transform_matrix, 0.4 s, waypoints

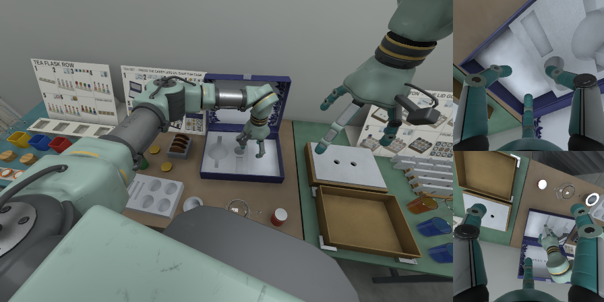R 441 -107 411, 0 0 -100, 0 100 0, 142, tips 0 -82 147, 71 41 147, -71 41 147. L 560 95 115, 0 0 -100, -24 97 0, 64, tips 0 40 146, 35 -20 147, -35 -20 147. Base. Head 22 52. Camera 97 27 690, 56 23 -80, 37 -93 0
right matrix: -1.000 0.001 -0.003 0.441 0.001 1.000 0.002 -0.107 0.003 0.002 -1.000 0.411; gripper: 0.142; thumb: 0.000 -0.082 0.147; index: 0.071 0.041 0.147; middle: -0.071 0.041 0.147
left matrix: -0.971 -0.240 0.005 0.560 -0.240 0.971 0.003 0.095 -0.005 0.002 -1.000 0.115; gripper: 0.064; thumb: 0.000 0.040 0.146; index: 0.035 -0.020 0.147; middle: -0.035 -0.020 0.147
base: 0.000 0.000 0.000
head: 0.380 0.915

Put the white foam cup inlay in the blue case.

right matrix: -1.000 0.001 -0.003 0.441 0.001 1.000 0.001 -0.105 0.003 0.001 -1.000 0.412
left matrix: -0.993 0.120 -0.005 0.440 0.120 0.993 0.001 0.209 0.005 0.000 -1.000 0.155; thumb: 0.000 0.039 0.146; middle: -0.034 -0.020 0.146
head: 0.382 0.914
